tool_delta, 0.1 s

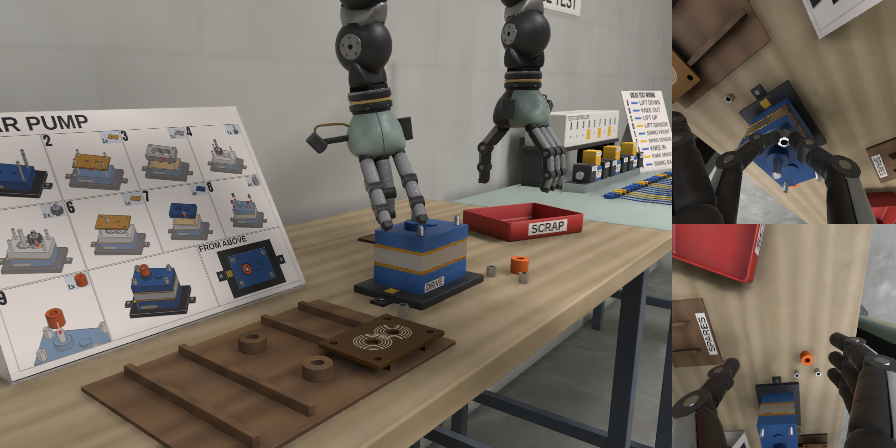R 308 144 1025, 0 100 0, 74 0 -67, 103, tips 0 -61 145, 23 59 147, 0 59 147, -23 59 147. L 68 171 850, 13 99 1, -19 1 98, 7, tips 0 14 144, 23 -103 129, 0 -11 146, -23 -103 128. Base. Camera 287, 0 21 98, 100 1 0

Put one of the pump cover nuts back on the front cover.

R500500500500500500501t500500500i500500500m500500500r500500500 L499501501500499554493t500487494i500499500m500521490r500500500 B500500500
